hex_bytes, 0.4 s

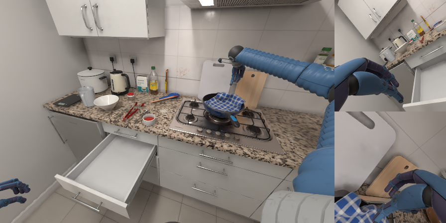R 487 309 892, 8 99 8, 77 -11 62, 56, tips 15 6 144, 24 77 142, 6 77 142, -9 32 71. L -526 515 223, 5 83 56, 15 55 -82, 15, tips 15 -26 145, 23 -56 143, 6 -56 142, -10 -57 137. Camera 1461, 1 54 84, 100 -1 0

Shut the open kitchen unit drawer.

7FE5A06567E382B7BF8328008008008008008008008008008008008008BA8ADA0D9B88E39A0DF0800800800800800800800800800800800800
